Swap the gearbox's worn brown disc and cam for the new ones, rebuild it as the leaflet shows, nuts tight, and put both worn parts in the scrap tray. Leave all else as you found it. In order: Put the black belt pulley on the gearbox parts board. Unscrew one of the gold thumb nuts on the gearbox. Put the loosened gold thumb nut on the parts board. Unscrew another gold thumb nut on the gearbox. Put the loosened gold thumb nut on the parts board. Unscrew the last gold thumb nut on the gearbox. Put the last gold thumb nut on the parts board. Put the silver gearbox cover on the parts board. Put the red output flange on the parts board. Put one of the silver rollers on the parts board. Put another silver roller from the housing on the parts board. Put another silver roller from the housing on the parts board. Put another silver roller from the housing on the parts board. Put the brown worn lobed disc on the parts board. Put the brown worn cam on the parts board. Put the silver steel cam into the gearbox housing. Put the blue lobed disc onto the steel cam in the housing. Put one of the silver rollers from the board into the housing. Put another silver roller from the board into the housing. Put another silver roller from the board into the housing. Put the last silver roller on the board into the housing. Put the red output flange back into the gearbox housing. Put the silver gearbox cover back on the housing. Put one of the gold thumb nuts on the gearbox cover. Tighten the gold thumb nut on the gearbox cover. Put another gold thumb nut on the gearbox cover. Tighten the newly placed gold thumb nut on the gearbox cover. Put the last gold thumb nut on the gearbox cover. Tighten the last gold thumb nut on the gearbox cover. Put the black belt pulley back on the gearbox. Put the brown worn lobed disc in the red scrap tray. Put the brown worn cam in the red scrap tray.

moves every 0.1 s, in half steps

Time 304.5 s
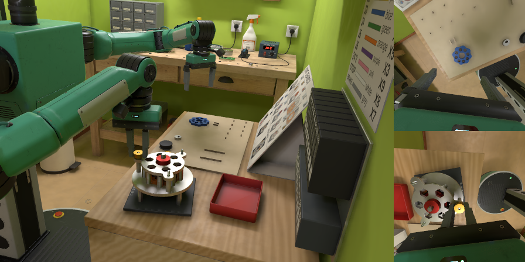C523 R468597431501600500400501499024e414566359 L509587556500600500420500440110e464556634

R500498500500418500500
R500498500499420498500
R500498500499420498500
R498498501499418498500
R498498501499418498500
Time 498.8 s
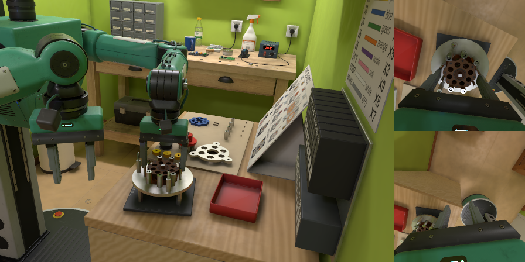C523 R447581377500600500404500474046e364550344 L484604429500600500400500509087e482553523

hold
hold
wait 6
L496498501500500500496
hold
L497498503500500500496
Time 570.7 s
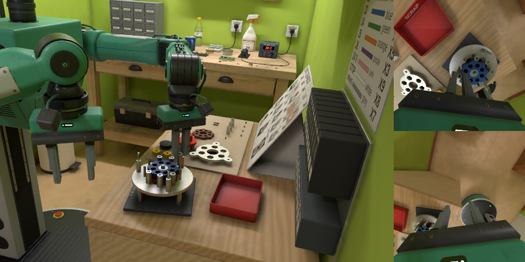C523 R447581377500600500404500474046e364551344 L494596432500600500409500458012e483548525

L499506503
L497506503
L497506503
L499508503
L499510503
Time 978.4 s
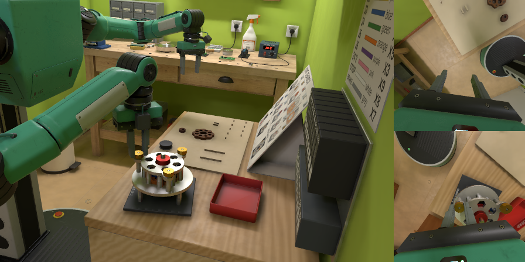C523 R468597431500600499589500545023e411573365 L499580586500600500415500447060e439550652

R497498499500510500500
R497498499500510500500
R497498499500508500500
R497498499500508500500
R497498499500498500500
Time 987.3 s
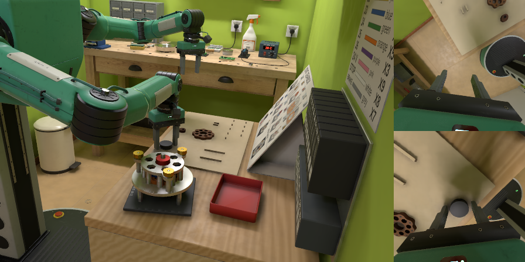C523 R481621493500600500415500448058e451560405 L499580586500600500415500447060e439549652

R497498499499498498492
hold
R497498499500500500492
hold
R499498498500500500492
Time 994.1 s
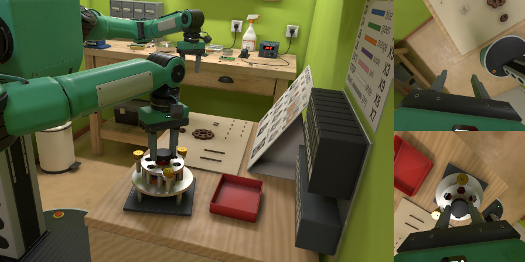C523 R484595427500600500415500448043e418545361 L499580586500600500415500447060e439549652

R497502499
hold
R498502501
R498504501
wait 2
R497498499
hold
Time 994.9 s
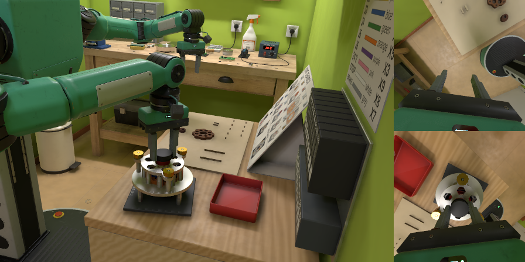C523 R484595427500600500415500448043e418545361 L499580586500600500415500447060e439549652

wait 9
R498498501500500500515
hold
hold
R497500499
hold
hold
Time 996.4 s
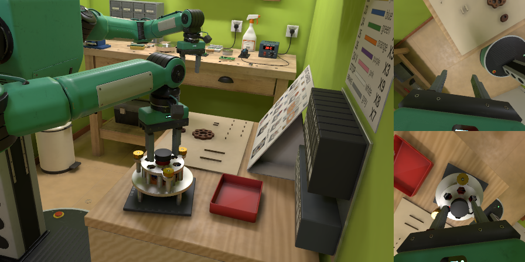C523 R484595427500600500415500448058e418545361 L499580586500600500415500447060e439549652

hold
R497480499
R498460501500500500503
R500438506
R504432518500500500504
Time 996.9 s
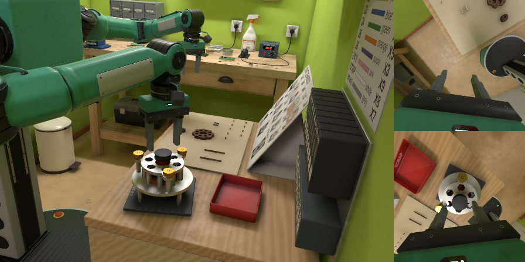C523 R484588428500600500415500448061e419542361 L499580585500600500415500447060e439549652

R513454544500498500500
R521486569500496500504
R525504582500494500500
R525506582500494500504
R523506581
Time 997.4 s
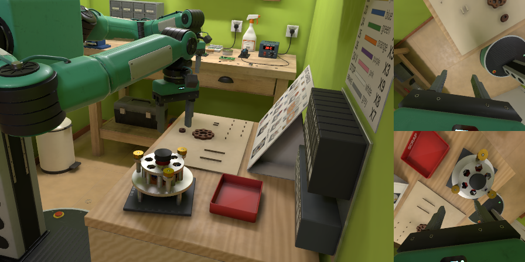C523 R490583447500600500417500444073e433541372 L499580586500600500415500447060e439549652

R523506581502496499504
R523508581501496497500
R525508582499496498503
R524506583500494500500
R524506583502494499504
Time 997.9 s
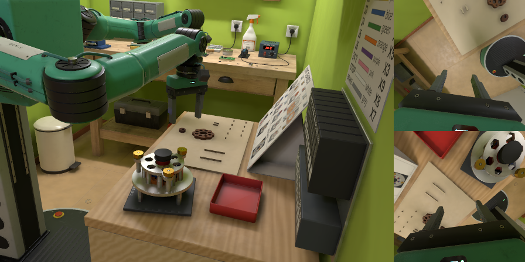C523 R497585469499600500419499441084e446542389 L499580586500600500415500447060e439549652

R523508581
R525508580499496498504
R525506580499494498500
R525506582502494499504
R525504582502496499500
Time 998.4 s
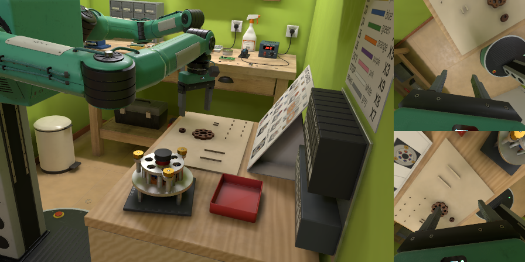C523 R504588491499600500422500438092e456542409 L499580586500600500415500447060e439549652

R523506581500496500503
R522512579499496498500
R522522577501496497500
R522534573
R520546565
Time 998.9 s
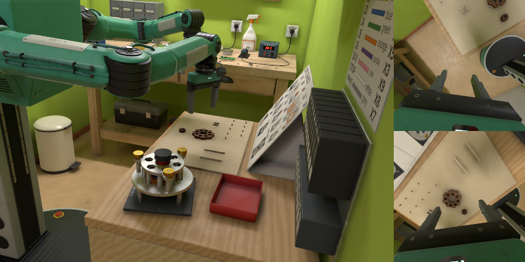C523 R511594512500600500424500435095e461543431 L499580586500600500415500447060e439549652

R517558556
R512566542
R508566523
R503560508
R498544501
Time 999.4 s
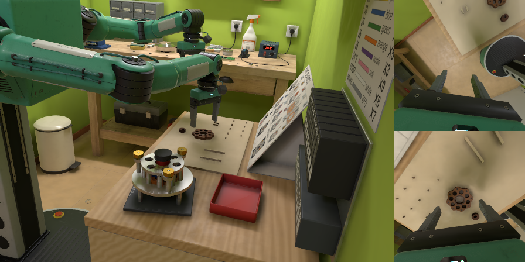C523 R514611520500600500424500435095e461551442 L499580586500600500415500447060e439549652

R497528499
R497514497
hold
hold
hold
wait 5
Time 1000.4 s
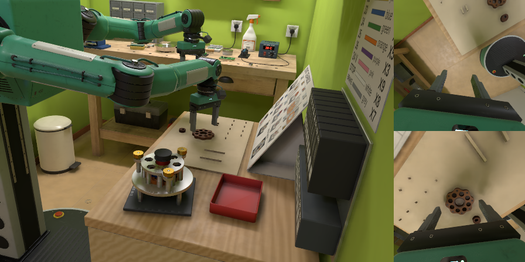C523 R514614520500600500424500435095e461553443 L499580586500600500415500447060e439549652

R497504499
R497510499
R497514499
R499514496500498500500
R497514497
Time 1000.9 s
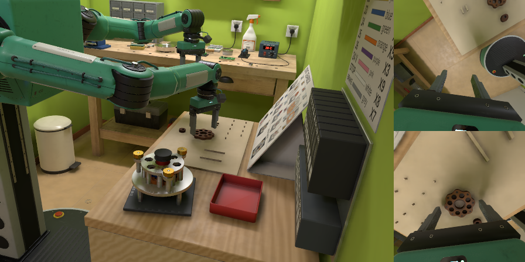C523 R514617520500600500424500435095e461554443 L499580586500600500415500447060e439549652

R497514499
R497514499
R497514499
R497508499
hold
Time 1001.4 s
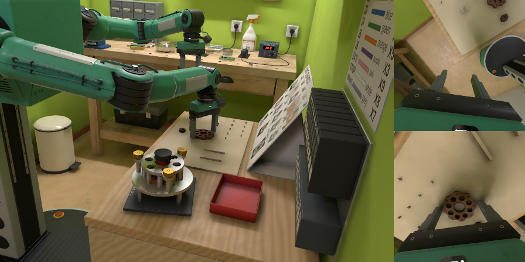C523 R514621520500600500424500435095e460556443 L499580586500600500415500447060e439549652

hold
R497498499500500500496
hold
R497498499500500500496
hold
R497496499500500500496
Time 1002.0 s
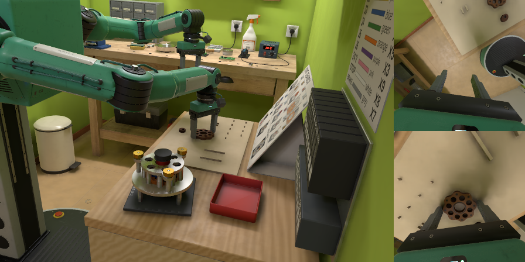C523 R514621520500600500424500435087e460556444 L499580586500600500415500447060e439549652

hold
R497498499500500500496
hold
R497498499500500500496
hold
R497498499499500498496
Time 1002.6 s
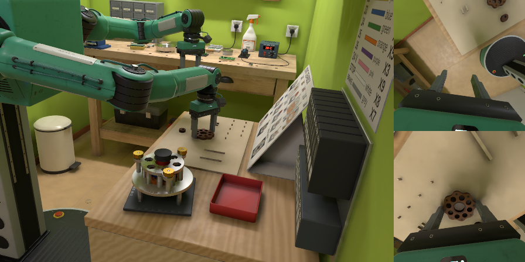C523 R514620520500600500424500435080e460556444 L499580586500600500415500447060e439549652

hold
hold
R497480499
R499460496
R500440481
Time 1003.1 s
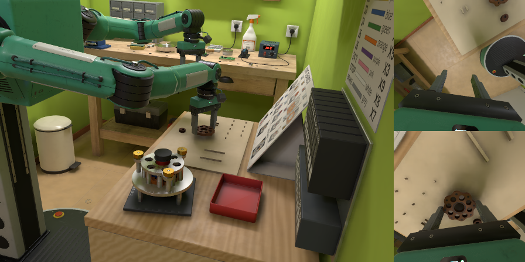C523 R514615519500600500424500435080e461554443 L499580586500600500415500447060e439549652

R502430463
R506430447
R506438437501500502500
R509454427
R513468420500498500500
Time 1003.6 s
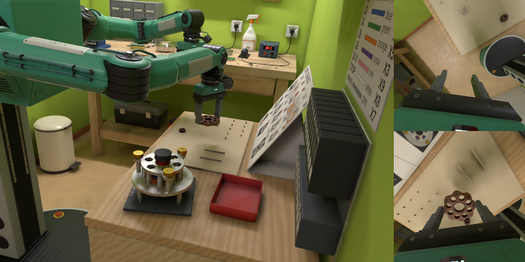C523 R516601506500600500424500435080e461546430 L499580586500600500415500447060e439549652

R514486415500496500500
R515494413500494500500
R514498411500494500500
R515498413500494500500
R515498413500496500500
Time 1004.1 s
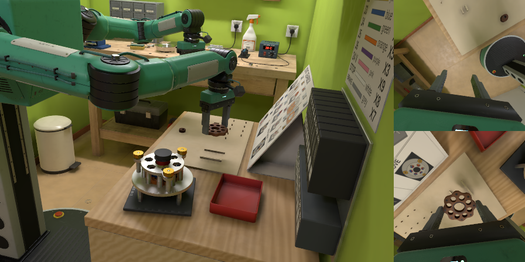C523 R521599481500600500428500431080e458545414 L499580586500600500415500447060e439549652

R515498413500496500500
R517498412500494500500
R517498412500494500500
R515498413500496500500
R515498413500496500500
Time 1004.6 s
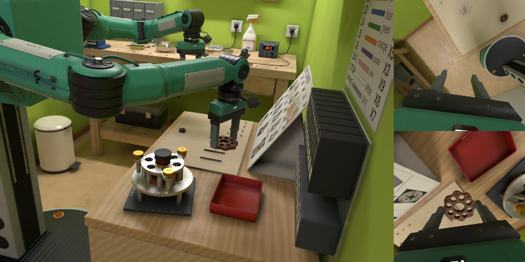C523 R526599458500600501431500428080e453544401 L499580586500600500415500447060e439549652

R515498413499494498500
R515498413499494498500
R515498413498494501500
R516500415
R514512417500496500500
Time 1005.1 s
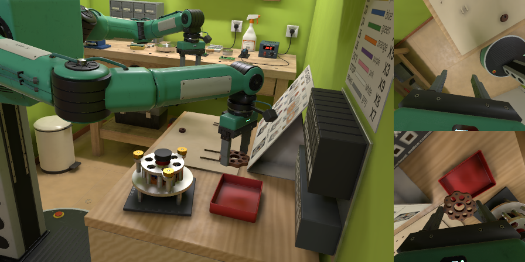C523 R530600435500600500435500424080e448543392 L499580586500600500415500447060e439549652

R513528424
R508542442
R503546465
R499540484
R498528494
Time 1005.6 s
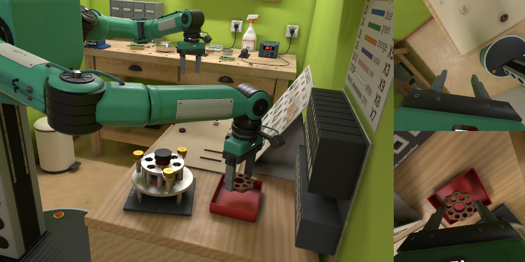C523 R532610425500600500435500424080e446547390 L499580586500600500415500447060e439549652

R497514499
hold
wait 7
R497500499
R498502501
R498506501
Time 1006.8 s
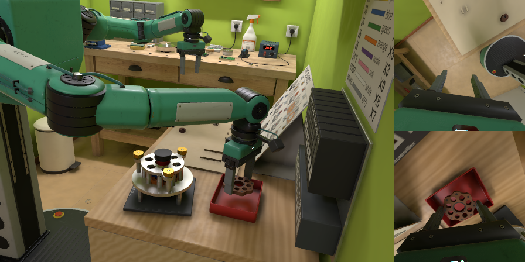C523 R532612425500600500435500424080e446549390 L499580586500600500415500447060e439549652

R498508501
R498508501
R500506500
R500506500
R498506501
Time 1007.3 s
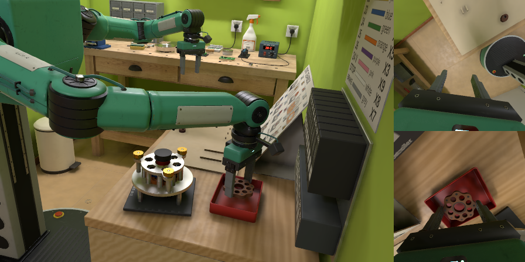C523 R533615425500600500435500424080e446550391 L499580586500600500415500447060e439549652

R496506499
R497506499
R497506499
R498506501
R497508499
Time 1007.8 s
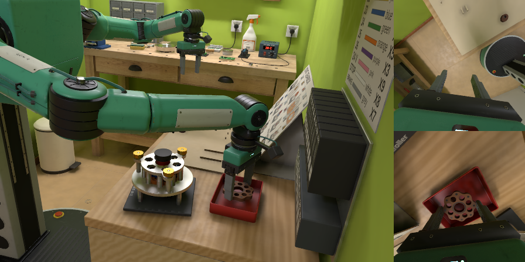C523 R533617425500600500435500424080e446551391 L499580586500600500415500447060e439549652

R497508499
R497508499
R497506499
R497506499
R497506499
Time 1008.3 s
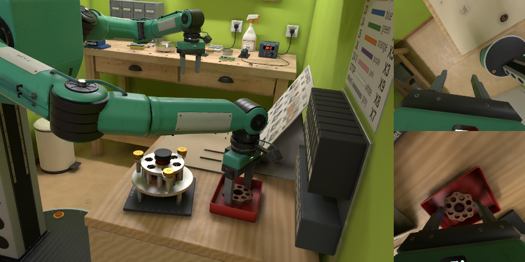C523 R533619425500600500435500424080e446552391 L499580586500600500415500447060e439549652

R497506499
R497506499
R497506499
R497506497
R497506497
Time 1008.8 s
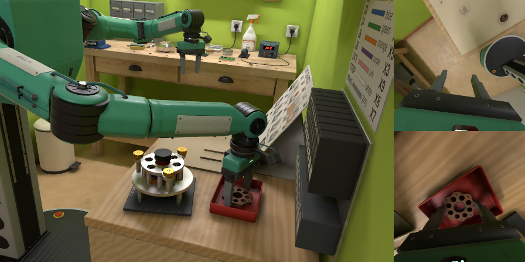C523 R533621425500600500435500424080e446553392 L499580586500600500415500447060e439549652

R497498499
hold
hold
hold
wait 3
R497498497
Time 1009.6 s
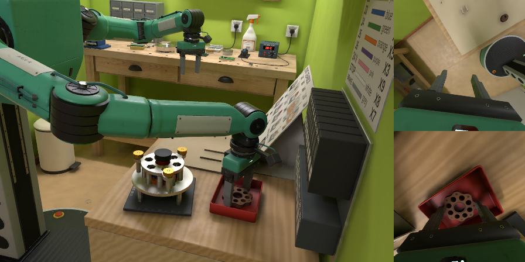C523 R533621425500600500435500424080e446553392 L499580586500600500415500447060e439549652

hold
hold
hold
R498498501500498500514
R498498501500498500507
R497498499
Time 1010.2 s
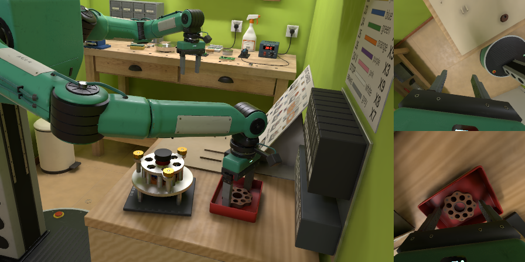C523 R533621425500600500436500423088e446553392 L499580586500600500415500447060e439549652

hold
hold
hold
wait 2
R497482499
R497462499
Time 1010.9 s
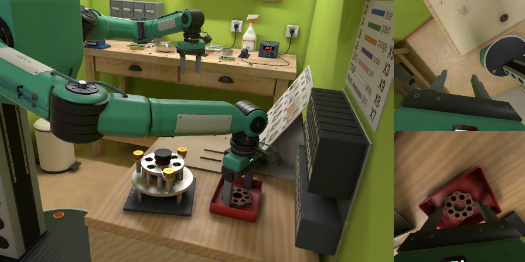C523 R533619425500600500436500423087e446553392 L499580586500600500415500447060e439549652

R496436501
R496422506500500500503
R494416515
R491424524500502500496
R483446544500508500500
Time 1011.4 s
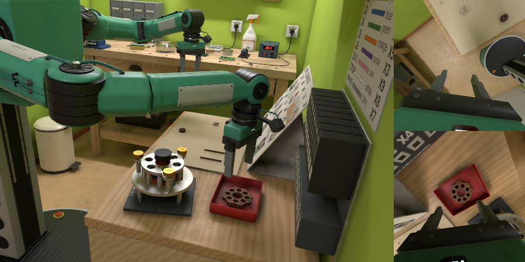C523 R531600429500600500435500424086e446544390 L499580586500600500415500447060e439549652

R473470564502514499496
R468490576502516499500
R468496576500516500496
R467500577501516502500
R467500577501518502496
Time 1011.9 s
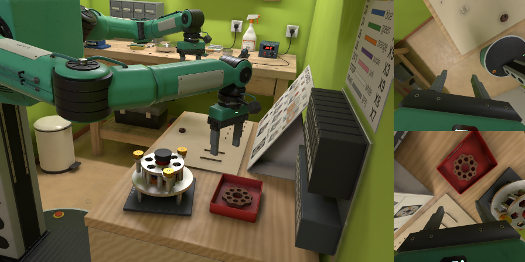C523 R524598449500600500424500434074e448543393 L499580586500600500415500447060e439549652

R467498577500518500500
R467498577500516500496
R467498577502516499500
R467500577502516499496
R467498577500516500500
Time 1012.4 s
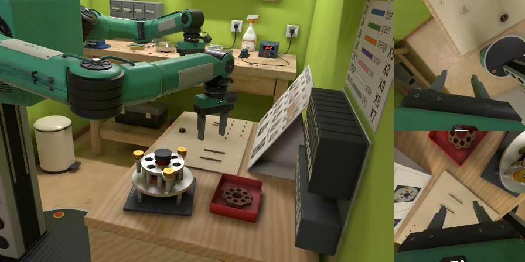C523 R516598470500600500415500447066e452544400 L499580586500600500415500447060e439549652

R467498578500516500496
R469496578500516500500
R468496576500518500496
R467496577502518499500
R465496577502516499496
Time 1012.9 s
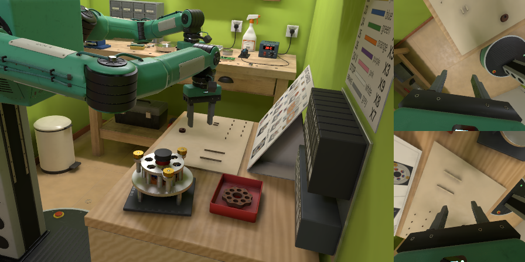C523 R508598491500600500408500461054e457545411 L499580586500600500415500447060e439549652

R467496577500516500500
R467498577500516500496
R467498577500516500500
R467500577500516500496
R468506574502516499500
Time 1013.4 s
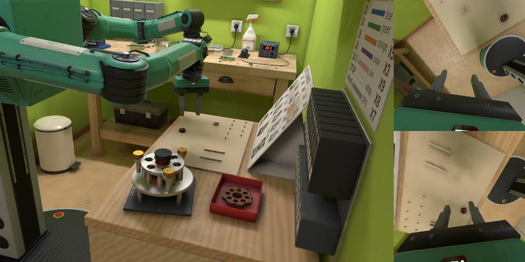C523 R499598512500600500403500475046e460545425 L499580586500600500415500447060e439549652

R469516572502514499496
R474532566
R477548556500502500496
R484554535
R491552516
